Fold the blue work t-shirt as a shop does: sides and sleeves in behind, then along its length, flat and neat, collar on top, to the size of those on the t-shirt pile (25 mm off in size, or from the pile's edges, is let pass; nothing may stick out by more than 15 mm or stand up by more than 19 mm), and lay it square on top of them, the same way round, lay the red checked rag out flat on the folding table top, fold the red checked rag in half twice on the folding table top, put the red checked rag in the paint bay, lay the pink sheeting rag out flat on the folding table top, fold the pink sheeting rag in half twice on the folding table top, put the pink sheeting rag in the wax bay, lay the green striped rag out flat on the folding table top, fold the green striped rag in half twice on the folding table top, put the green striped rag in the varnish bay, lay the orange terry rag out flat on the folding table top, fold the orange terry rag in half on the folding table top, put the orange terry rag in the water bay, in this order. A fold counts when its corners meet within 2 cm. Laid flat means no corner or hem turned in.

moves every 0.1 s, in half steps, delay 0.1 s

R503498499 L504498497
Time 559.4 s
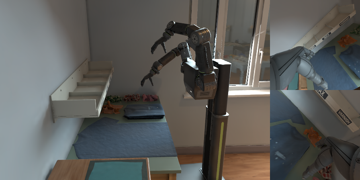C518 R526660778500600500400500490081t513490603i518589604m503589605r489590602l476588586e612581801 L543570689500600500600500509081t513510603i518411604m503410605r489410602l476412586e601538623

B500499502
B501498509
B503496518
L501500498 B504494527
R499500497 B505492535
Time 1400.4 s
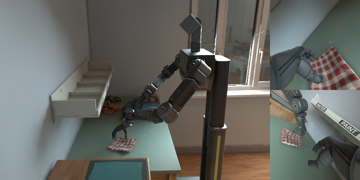C518 R502675667472594480423466447030t513518605i518561605m503561605r490561602l477563591e572622749 L470701610500600500598500479062t513498604i518423605m503424605r490423602l477422591e544632555

L465498475 B486490500
L465498475 B486490501
L466498473e479482508 B486489501
L464498472 B486489500
L464498474 B486490500
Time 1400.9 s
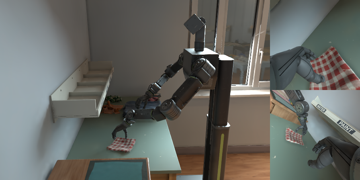C518 R510674673472594480423466447030t513518605i518561605m503561605r490561602l477563591e580622755 L470701611500600500598500479062t513498604i518423605m503424605r490423602l477422591e548629561

L465498475 B486490500
L466498473 B486490500
L467498476 B486490500
L467498476 B487491500
L469498477 B487491500
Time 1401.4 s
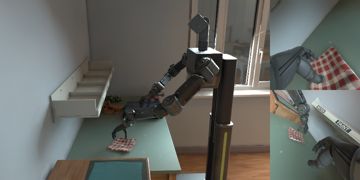C518 R517674678472594480423466447030t513518605i518561605m503561605r490561602l477563591e587622760 L470701611500600500598500479062t513498604i518423605m503424605r490423602l477422591e552626569

L470498475 B487491500
L471498478 B488491500
L473498478 B489491500
L474498481 B489492500
L474498481 B489493500
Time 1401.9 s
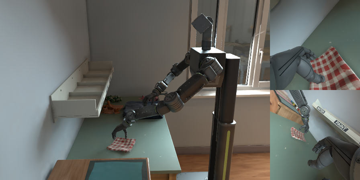C518 R523674682472594480423466447030t513518605i518561605m503561605r490561602l477563591e593622765 L470701611500600500598499479062t513498604i518423605m503424605r490423602l477422591e555625578

L476496480 B490493500
L480498482 B491493500
L481498484 B492494500
L482498487 B492495500
L484498486 B493495500
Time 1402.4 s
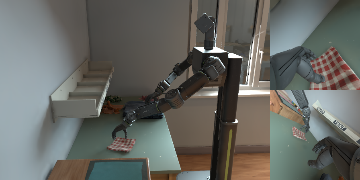C518 R529675686473594480423466447030t513518605i518561605m503561605r490561602l477563591e598622768 L470701611500600500598500479062t513498604i518423605m503424605r490423602l477422591e557623587

L488498488 B494496500
L490498489 B495496500
L491498491 B496497500
L494496493 B497498500
L497496496 B498499500
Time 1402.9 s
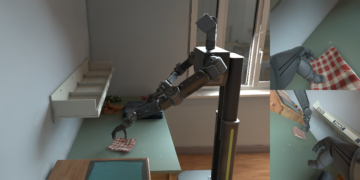C518 R531675688472594480423466447030t513518605i518561605m503561605r490561602l477563591e601622770 L470701611500600500598500479062t513498604i518423605m503424605r490423602l477422591e558622595

L500498496
L502498496
hold
hold
hold
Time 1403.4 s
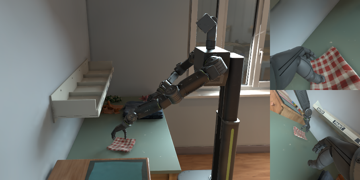C518 R531675688473594480423466447030t513518605i518561605m503561605r490561602l477563591e601622770 L469701610500600500598500479062t513498604i518423605m503424605r490423602l477422591e558621598

hold
R503506499e498508499 L504504500e499506502
R503520499e498522499 L504518500e499522502
R501538498e498538499 L504536500e499538502
R501546498e496548498 L504546500e499548502
R501544498e498546499 L505542498e499546502
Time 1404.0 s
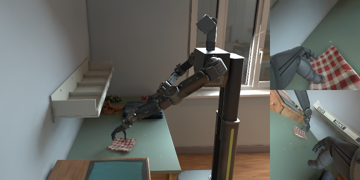C518 R531679688473594480423466447030t513518605i518561605m503561605r490561602l477563591e601627770 L469705610500600500598500479062t513498604i518423605m503424605r490423602l477422591e557626598

R503530499e498532499 L504528497e500532500
Le500516500
hold
hold
hold
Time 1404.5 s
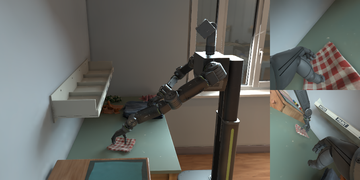C518 R531683688472594480423466447030t513518605i518561605m503561605r490561602l477563591e601631770 L469710610500600500598500479062t513498604i518423605m503424605r490423602l477422591e557630598

L506498501t500495500i500504500m500504500r500503500l500504501
L508498502t500494500i500509500m500510500r500509500l500509501
L510498502502502501500t500494500i500510500m500507500r500511500l500507501
L510498502t500495500i500505500m500505500r500504500l500505500
L511500505501504503500t500495500i500504500m500503500r500504500l500502500
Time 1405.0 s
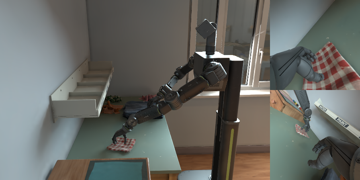C518 R531684688472594480423466447030t513518605i518561605m503561605r490561602l477563591e601631770 L470710611500600500598500479047t513492604i518433605m503431605r490432602l477430592e558631595

L513500506501504503500t500499500i500501500m501500500
L512500503501506503500t500496500i500503500m500501500r500502500
L511500505t500499500i500501500m500501500
Lt500496500i500502500
L507500503t500491499i500504499m500503500
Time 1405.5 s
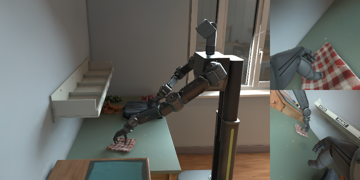C518 R531684688472594480423466447030t513518605i518561605m503561605r490561602l477563591e601631770 L471711612499600500597501476041t513488604i518435605m503434605r490434602l477432592e559632592

Lt500499500i500499500m500501500
Lt500502500i500498500
hold
hold
hold
hold
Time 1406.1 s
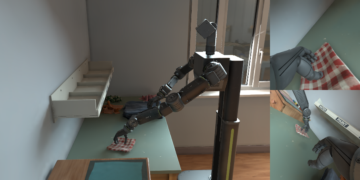C518 R531684688472594480423466447030t513518605i518561605m503561605r490561602l477563591e601631770 L471711612499600501597501476040t513487604i518434605m503435605r490434602l477432592e559632592

hold
L507496499
hold
L507496499
L506496501500502500500
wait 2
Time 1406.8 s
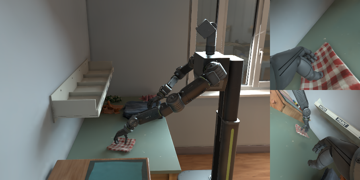C518 R531684688472594480423466447030t513518605i518561605m503561605r490561602l477563591e601631770 L472710612499600500597501475040t513487604i518434605m503435605r490434602l477432592e560632591

hold
hold
L503498499
L503500499
L503502499
L504502500
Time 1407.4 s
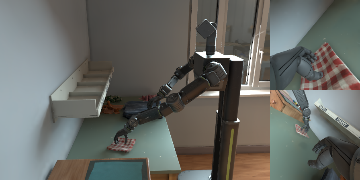C518 R531684688472594480423466447030t513518605i518561605m503561605r490561602l477563591e601631770 L472711612499600500597501475040t513487604i518434605m503435605r490434602l477432592e560632591

L504502500
hold
L504502500
hold
hold
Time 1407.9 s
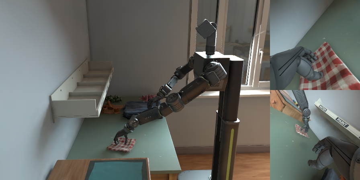C518 R531684688472594480423466447030t513518605i518561605m503561605r490561602l477563591e601631770 L472712612499600500597501475040t513487604i518434605m503435605r490434602l477432592e560632593

hold
L503498499
hold
hold
hold
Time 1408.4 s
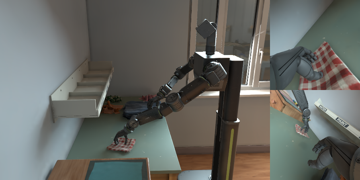C518 R531684688472594480423466447030t513518605i518561605m503561605r490561602l477563591e601631770 L472712612499600500597501475040t513487604i518434605m503435605r490434602l477432592e559632594

hold
L510496498
L517496497500498500500
L523498493
L528498493
L529498494
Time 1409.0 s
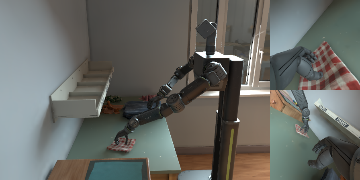C518 R531684688473594480423466447030t513518605i518561605m503561605r490561602l477563591e601631770 L474712612499600500597501476040t513487604i518434605m503435605r490434602l477432592e561633587

L533498496
L536498499
L538498500
L529498500
hold
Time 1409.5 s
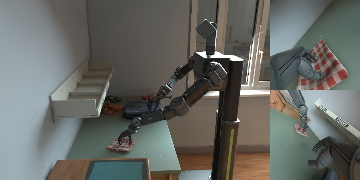C518 R531684688473594480423466447030t513518605i518561605m503561605r490561602l477563591e601631770 L480712611499600500597501476040t513487604i518434605m503435605r490434602l477432592e566635578

hold
hold
hold
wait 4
L500500500
L500502500
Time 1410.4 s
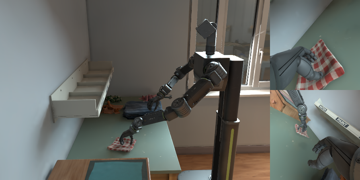C518 R531684688472594480423466447030t513518605i518561605m503561605r490561602l477563591e601631770 L481712611499600500597501476040t513487604i518434605m503435605r490434602l477432592e566635578

L502502501
L503504499
L503504499
L503504499
L503504499
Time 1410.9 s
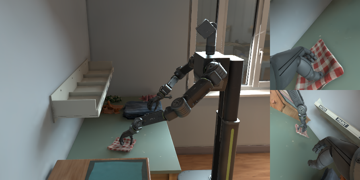C518 R532684688472594480423466447030t513518605i518561605m503561605r490561602l477563591e601631770 L481713611499600500597501476040t513487604i518434605m503435605r490434602l477432592e566635579

hold
hold
L503502499
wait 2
Lm500499500
L507502499t500500501m500499501
L513502501
L522502501500498500500t500500501
L530502503500496500500
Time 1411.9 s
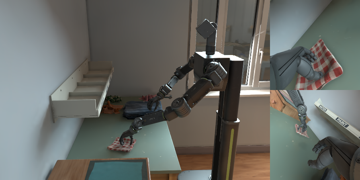C518 R531684688472594480423466447030t513518605i518561605m503561605r490561602l477563591e601631770 L482712611499600500597501476039t512486605i518434605m503434606r490434602l477432592e567635577

L538502504500494500500
L542502504500494500500
L547504504500492500500t501503500
L547504504m501501499
L548502505501492498500
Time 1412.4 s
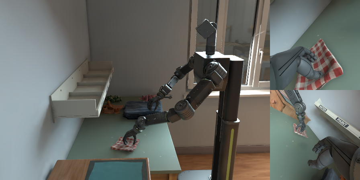C518 R531684688473594480423466447030t513518605i518561605m503561605r490561602l477563591e601631770 L489712612499600500598501480039t512485605i518434605m503433606r490434602l477432592e572638572

L548502505t502504499
L548504507501492498500
L548502507500494500500m499500500
L546502506500492500500
L548502507
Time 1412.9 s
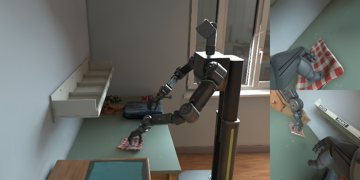C518 R531684688473594480423466447030t513518605i518561605m503561605r490561602l477563591e601631770 L498713614499600500599501485040t513487604i518434605m504434605r490434602l477432592e578641567

L548502507501494498500
L548504505501494498500t500502501
L548504507500492500500m500500501
L546502506500492500500
L548504507498492499500t499503501
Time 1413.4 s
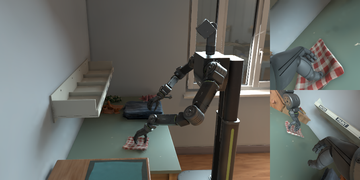C518 R531684688472594480423466447030t513518605i518561605m503561605r490561602l477563591e601631770 L508713615499600500600501490040t513487604i518434605m503434605r490434602l477432592e584643564

L548504507499492497500i500501500
L548504507501492498500
L548504507500492500500
L548504505500492500500
L548504505500492500500t501503500
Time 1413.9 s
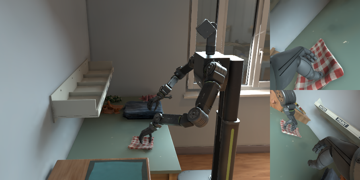C518 R531684688472594480423466447030t513518605i518561605m503561605r490561602l477563591e601631770 L516713617499600500600501496040t512487605i518435605m503434606r490434602l477432592e589645562

L548504505500492500500
L548504507m500500499
L548502507500494500500
L548502507
L548504507501496498500t501503499i500499500
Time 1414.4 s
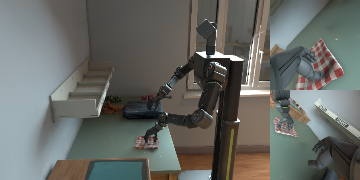C518 R531684688473594480423466447030t513518605i518561605m503561605r490561602l477563591e601631770 L526713618499600500600501500040t512487605i518435605m503435605r490434602l477432592e595647561

L548502507
L548502505500498496500
L547500504500500491500m500500501
L546498506500500487500
L544498505500500482500t501502501
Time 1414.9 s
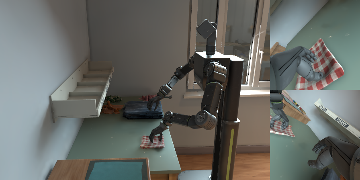C518 R531684688472594480423466447030t513518605i518561605m503561605r490561602l477563591e601631770 L535712620503600500600497501042t513489604i518434605m503434605r490434602l477432592e599648559

L544498505500500480500t500500501
L544498505500500480500t500496500i500502500m500501500r500505500l500504500
L545498503500500482500t500490499i500505499m500503499l500506500
L545498503500500485500t500485498i500507499m500504499r500505500
L546496501500500487500t499501500i500499500m500499500r500497500l500497500
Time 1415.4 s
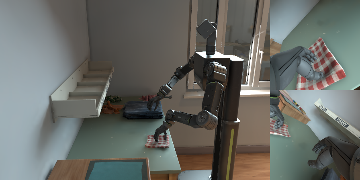C518 R531684688472594480423466447030t513518605i518561605m503561605r490561602l477563591e601631770 L543712621514599500599486501035t513484604i518437605m503435605r490438602l477436592e600647558

L545496503501500489500i500496501m500498501
L545494503500500491500m500497501
L545496503500500491500
L546498501
L546498501501500494500
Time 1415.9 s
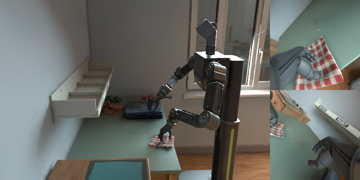C518 R531684688473594480423466447030t513518605i518561605m503561605r490561602l477563591e601631770 L553711621522598500598478501040t512486604i518434605m503434606r490434602l477432592e603647557

L541500502m500501500
L537502502
L529504500499500497500
L522504501
Li500501500
